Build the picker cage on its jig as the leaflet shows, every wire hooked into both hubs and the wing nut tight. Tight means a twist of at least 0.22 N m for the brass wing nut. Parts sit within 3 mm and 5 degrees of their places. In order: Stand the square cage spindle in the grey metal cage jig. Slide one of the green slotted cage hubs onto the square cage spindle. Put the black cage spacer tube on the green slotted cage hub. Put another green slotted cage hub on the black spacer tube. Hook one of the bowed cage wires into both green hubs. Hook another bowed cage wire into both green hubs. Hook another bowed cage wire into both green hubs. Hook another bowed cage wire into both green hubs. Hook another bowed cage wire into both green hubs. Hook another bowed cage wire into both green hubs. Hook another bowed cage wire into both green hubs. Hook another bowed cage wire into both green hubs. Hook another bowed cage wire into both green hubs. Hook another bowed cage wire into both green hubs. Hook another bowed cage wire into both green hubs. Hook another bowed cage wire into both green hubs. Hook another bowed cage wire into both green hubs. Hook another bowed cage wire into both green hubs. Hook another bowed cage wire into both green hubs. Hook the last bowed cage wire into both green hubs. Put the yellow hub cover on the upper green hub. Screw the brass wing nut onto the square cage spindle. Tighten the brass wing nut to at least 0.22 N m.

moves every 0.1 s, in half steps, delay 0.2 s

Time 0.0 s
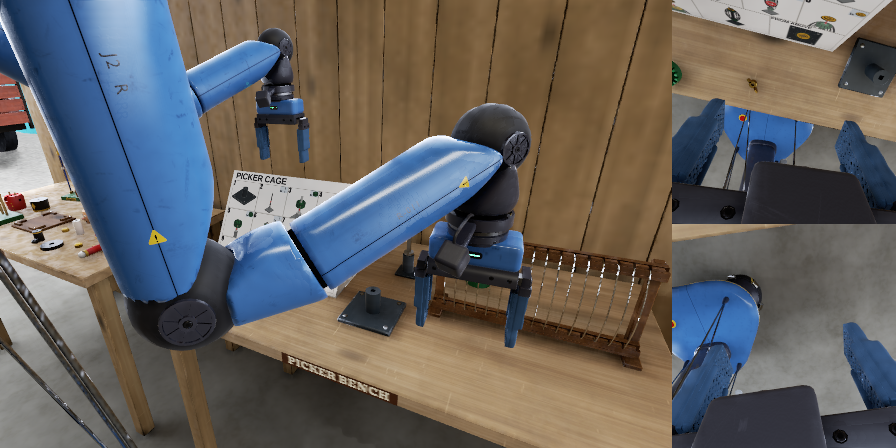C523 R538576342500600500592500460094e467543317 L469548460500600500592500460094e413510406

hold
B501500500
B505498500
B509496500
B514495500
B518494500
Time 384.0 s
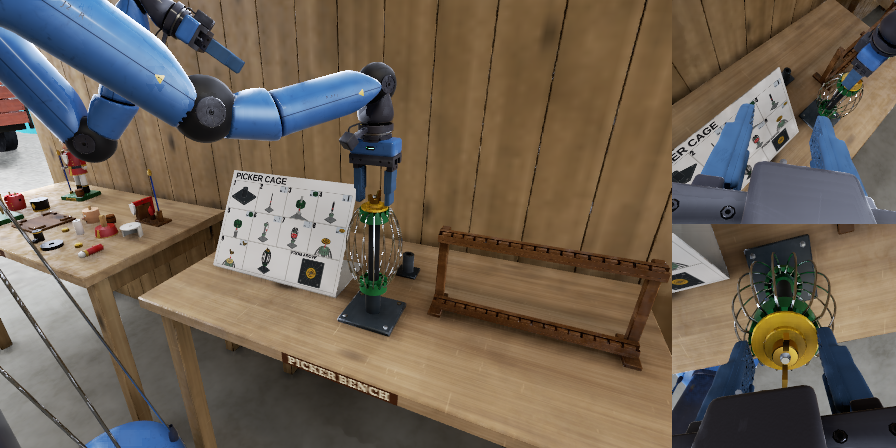C523 R519566433500600500591500457054e450512392 L447498471578561514518500402048e365532452

hold
hold
R498500499500502500495
hold
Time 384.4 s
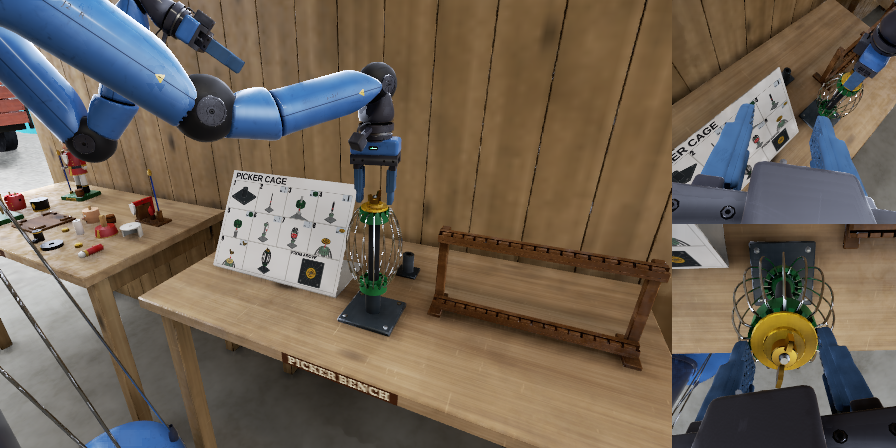C523 R519566433500600500596500471054e450512392 L447498471578561514518500402048e365532452

hold
hold
hold
R500498500500500500495
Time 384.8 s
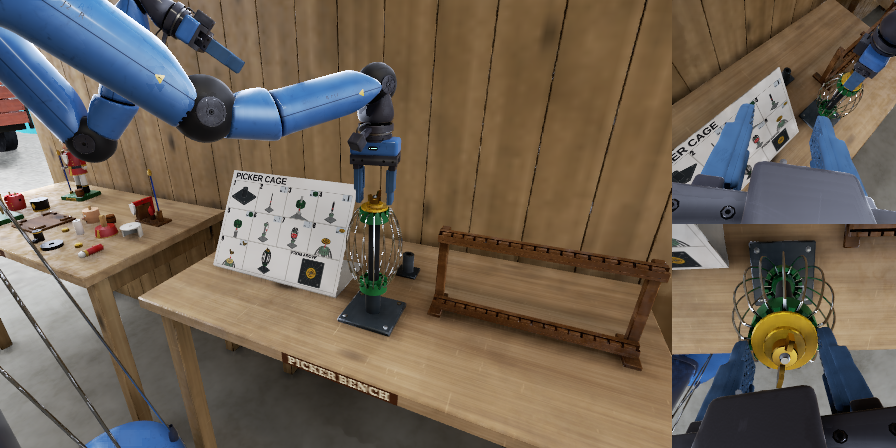C523 R519566433500600500595500470054e450512392 L447498471578561514518500402048e365532452

hold
R500500500500500500495
hold
R500500500500500500495
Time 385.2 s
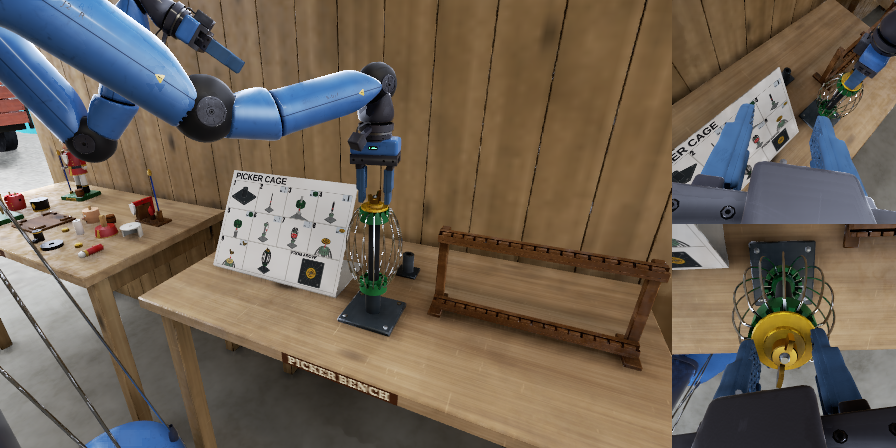C523 R519565433500600500595500470044e450512392 L447498471578561514518500402048e365532452

hold
R500498500500500500495
hold
R498500499500500500495
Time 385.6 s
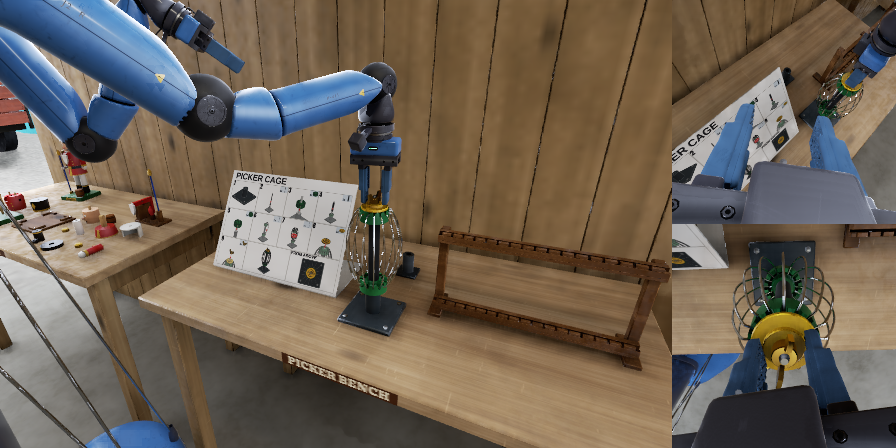C523 R519566433500600500595500470034e450512392 L447498471578561514518500402048e365532452

R498500499
R500500500500500500495
R500498500
R500498500500500500495
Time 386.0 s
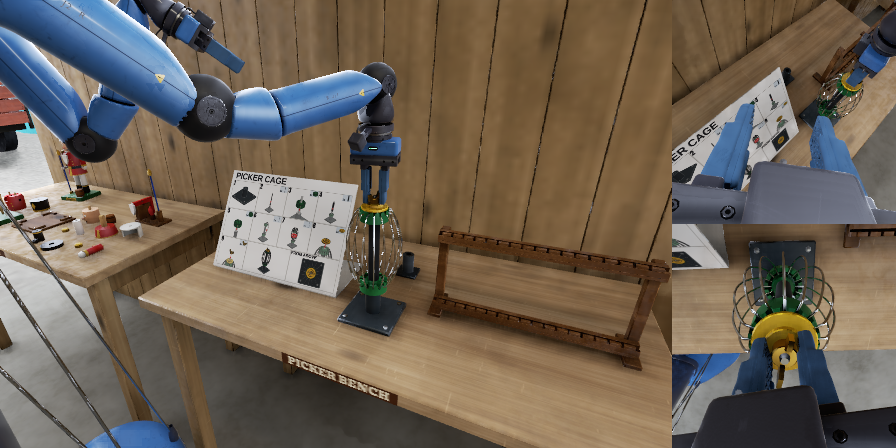C523 R519566433500600500595500470024e450512392 L447498471578561514518500402048e365532452

hold
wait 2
R498498499500500500505
hold
hold
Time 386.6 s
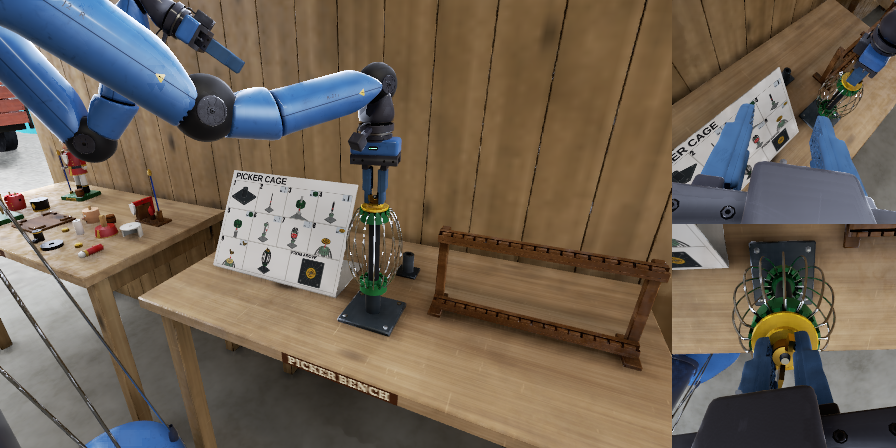C523 R519566433500600500595500470019e450512392 L447498471578561514518500402048e365532452

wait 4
R500498500500502500500
R500498500500514500500
R500500500500528500500
R500500500500540500500
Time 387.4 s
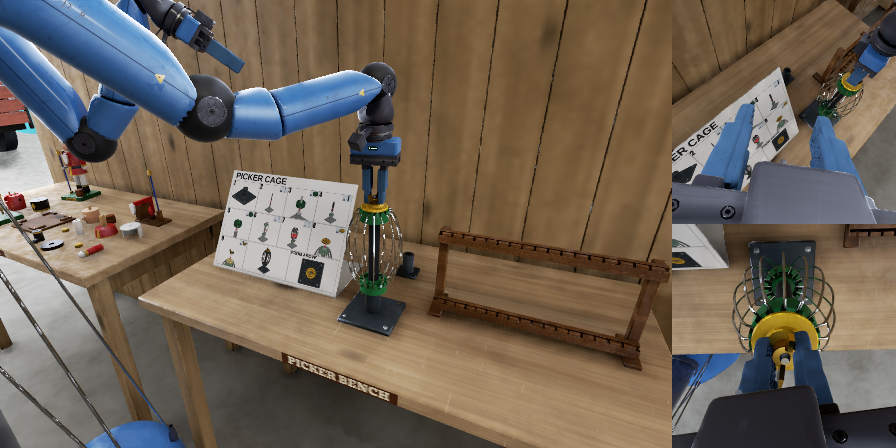C523 R519566433500600500595500469019e450512392 L447498471578561514518500402048e365532452

R500500500500552500500
R500500500500572500500
R500498500500590500500
R500498500500600500500
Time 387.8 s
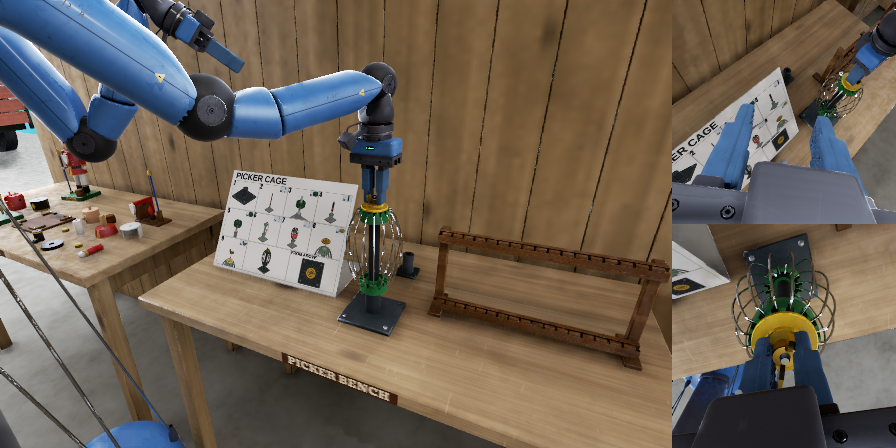C523 R519566433500600500582500442019e450512392 L447498471578561514518500402048e365532452

R498498499500602500500
R498498499500602500500
R498498499500602500500
R500498500502602501500
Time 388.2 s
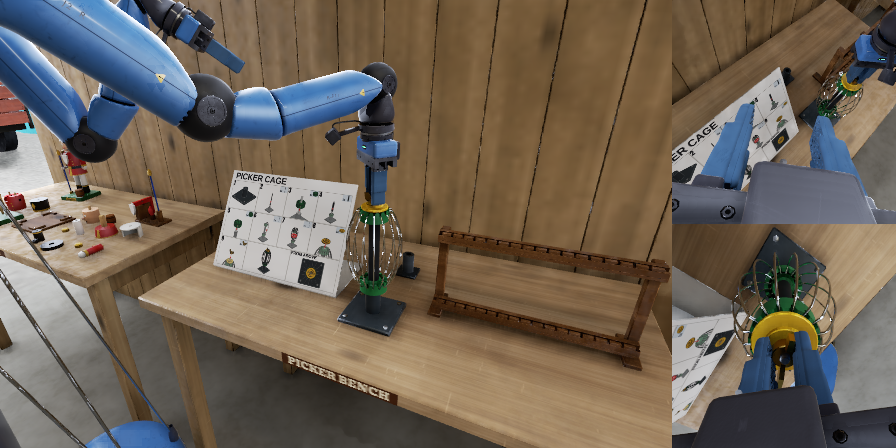C523 R519566433500600500521500402019e450512392 L448499471578561514518500402048e365533452

R499498502502598501500
R499498502500580500500
R499498502500556500500
R499498502500530500500
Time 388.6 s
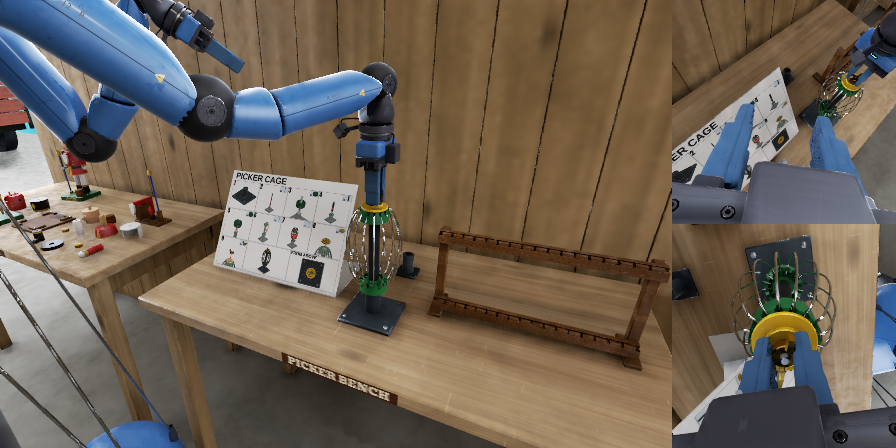C523 R519566433500600500447500415019e450512392 L447498471578561514518500402048e365532452

hold
hold
R500498500503522499500
R500498500503548499500
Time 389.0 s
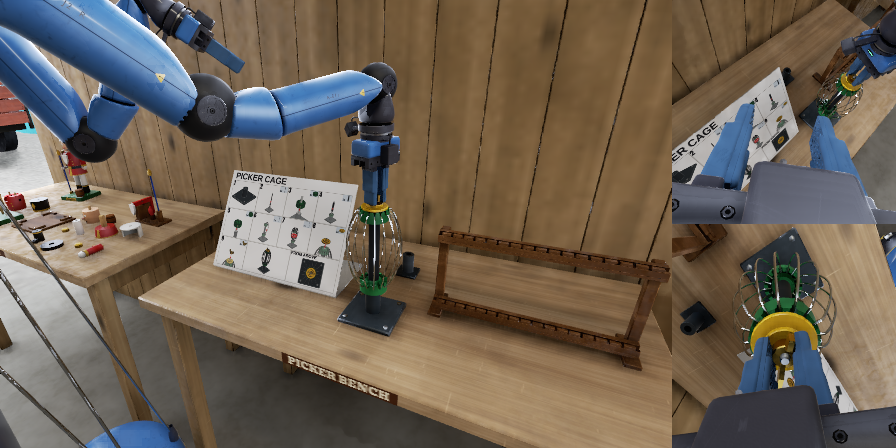C523 R519566433500600499426500432019e450512393 L448498471578561514518500402048e365532452

R500498500500572500500
R499498502500588500500
R499498502500578500500
R499498502500556500500
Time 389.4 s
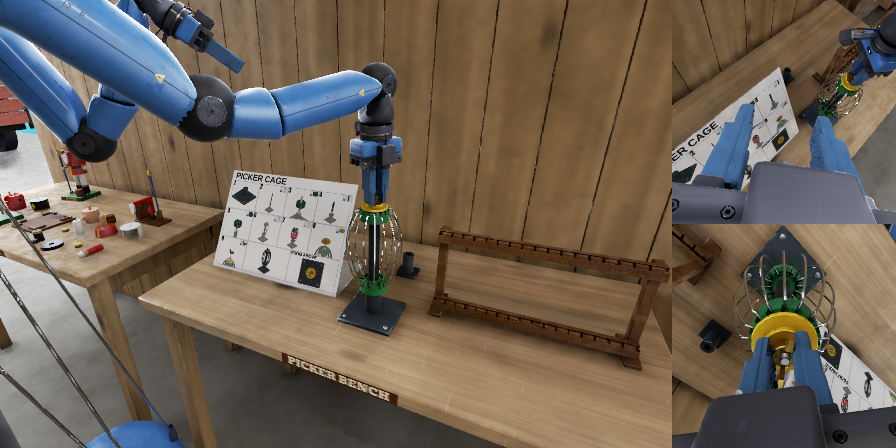C523 R519566433500600500408500461019e450512392 L447498471578561514518500402048e365532452

R499498502500530500500
hold
hold
R499498502502522501500
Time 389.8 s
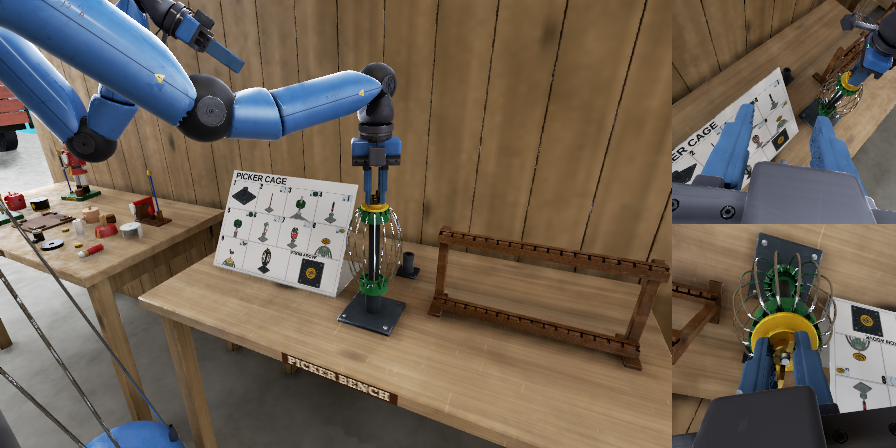C523 R519566433500600500400500504019e450512392 L447498470578561514518500402048e365532452

R500498500502546501500
R499498502500570500500
R499498502500588500500
R499498502500578500500
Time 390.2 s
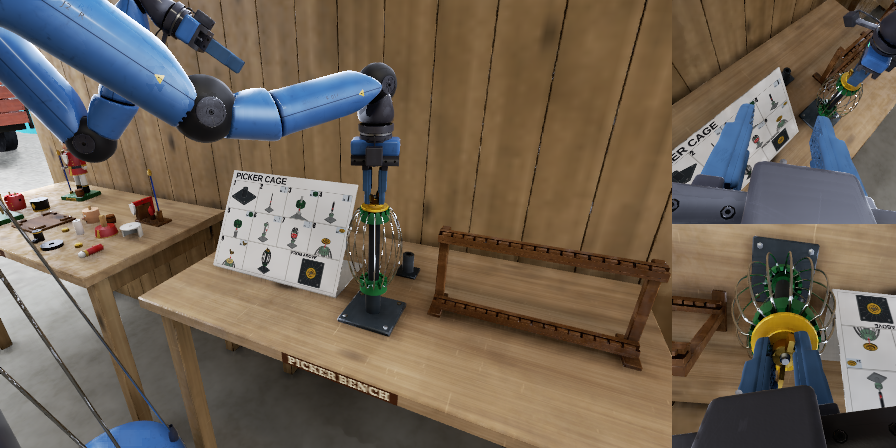C523 R519566433500600500402500522019e450512392 L447498471578561514518500402048e365532452

R499498502500558500500
R500498500500532500500
hold
hold
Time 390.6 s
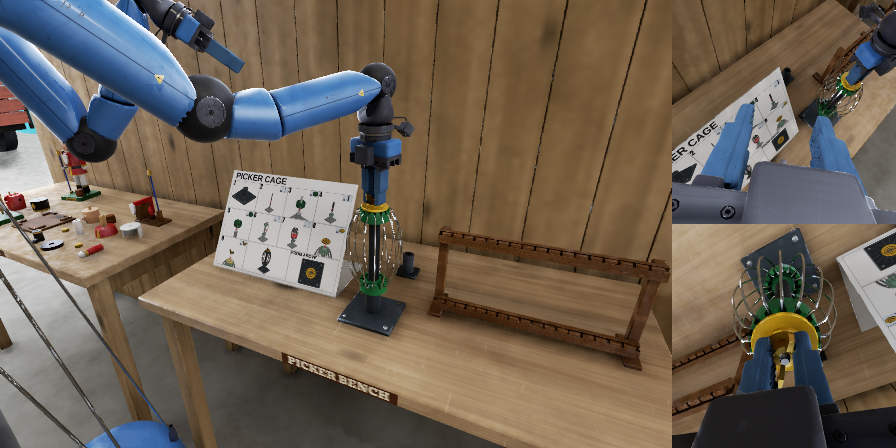C523 R519566433500600500429500571019e450512392 L447498471578561514518500402048e365532452

R499498502500500500535
hold
hold
hold
R500498500
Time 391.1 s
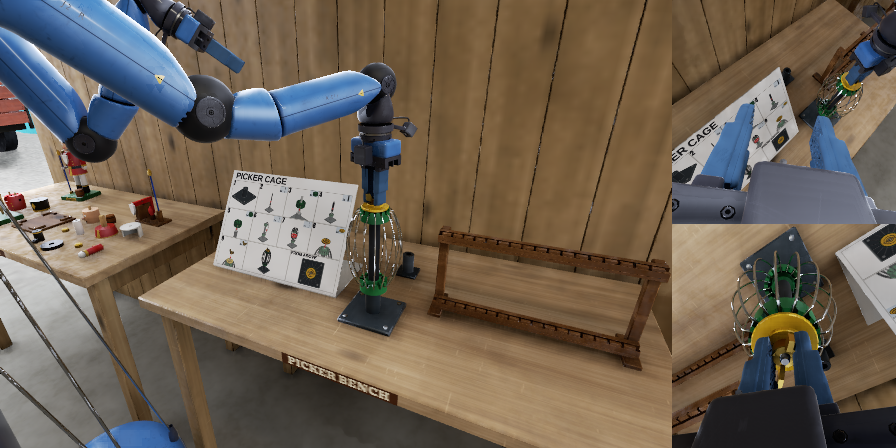C523 R519566433500600500432500574020e450512392 L447498471578561514518500402048e365532452

hold
hold
hold
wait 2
R498500499500496500500
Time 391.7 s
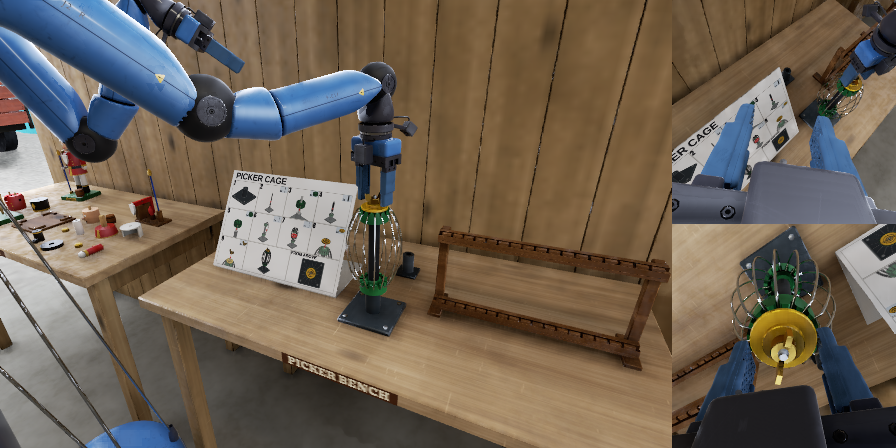C523 R519565433500600500432500574054e450512392 L447498471578561514518500402048e365533452

R498500499500478500500
R500500500500456500500
R500500500500430500500
R500498500500408500500
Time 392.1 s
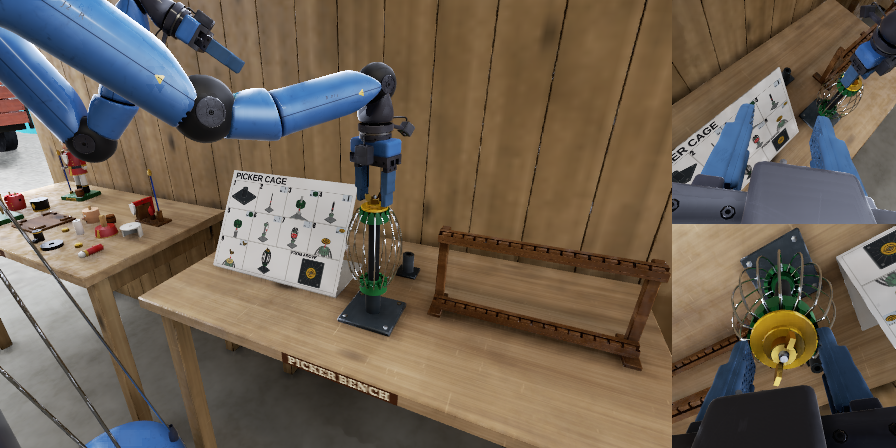C523 R519566433500600500424500565054e450512392 L447498471578561514518500402048e365533452

R500498500500400500500
R500498500500398500500
R500500500500398500500
R500498500500398500500
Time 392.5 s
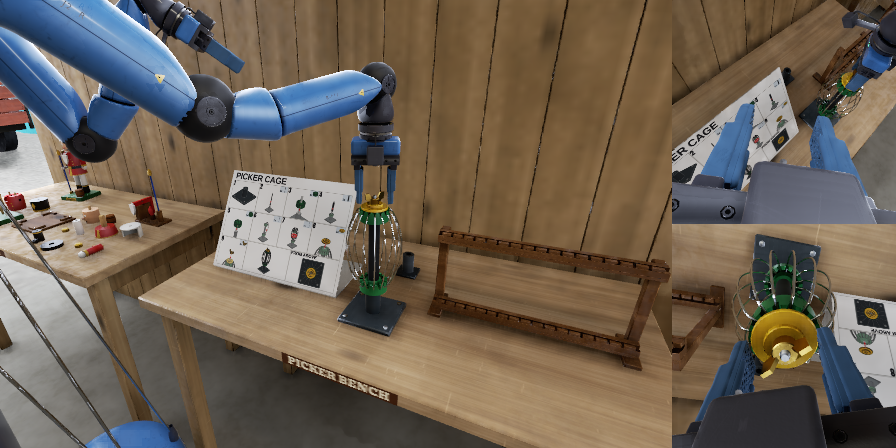C523 R519566433500600500400500501054e450512392 L447498471578561514518500402048e365533452

R500498500500398500500
R500498500500400500500
R500500500500400500500
R498500499500398500500
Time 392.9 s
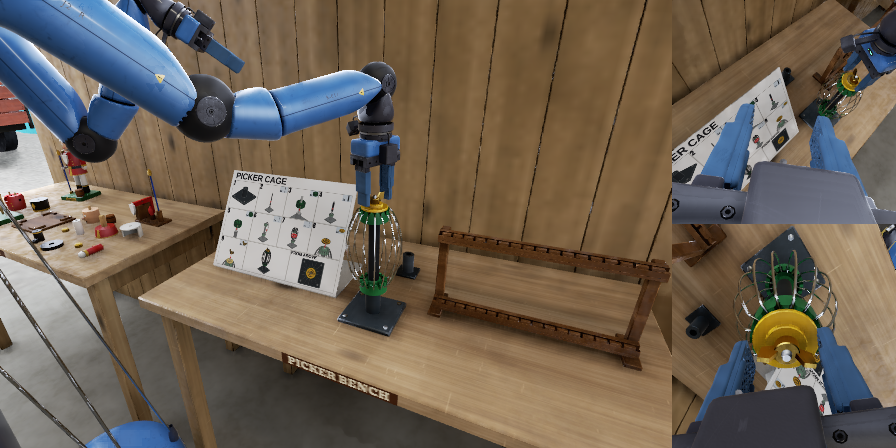C523 R519565433500600500429500430054e450512392 L447498471578561514518500402048e365532452

R498500499500398500500
R498500499500398500500
R501500498500398500500
R501500498500402500500
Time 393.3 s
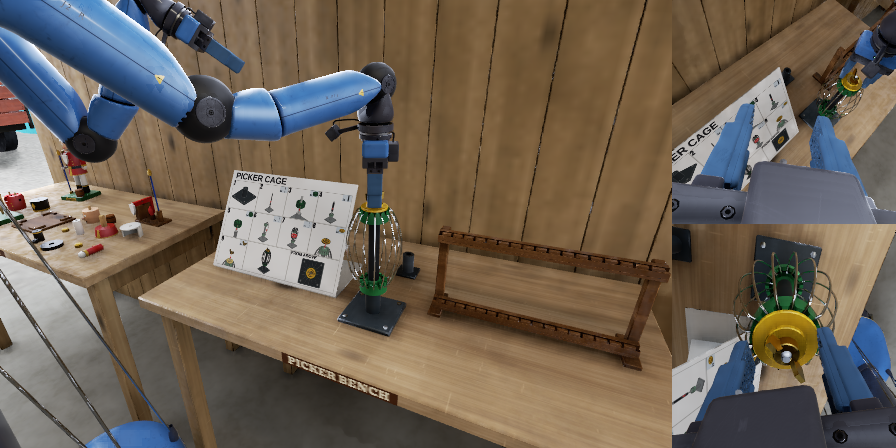C523 R519566433500600500499500400054e450512392 L447498471578561514518500402048e365532452

R500498500500420500500
R500498500500444500500
R500500500500470500500
hold
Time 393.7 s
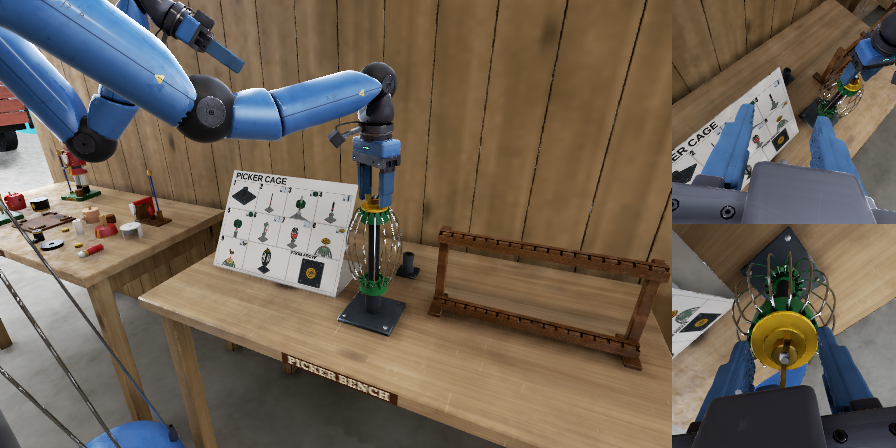C523 R519566433500600501561500421054e450512392 L447498471578561514518500402048e365532452

hold
hold
R498498499500500500495
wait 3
R500500500500500500505
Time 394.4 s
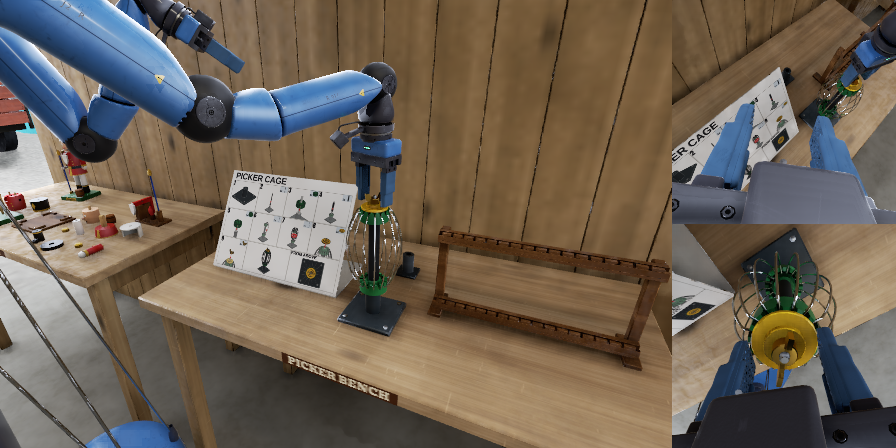C523 R519566433500600501568500427054e450512392 L447498471578561514518500402048e365532452

R500500500500500500505
R500498500500500500505
R500498500500500500505
R500500500500500500505
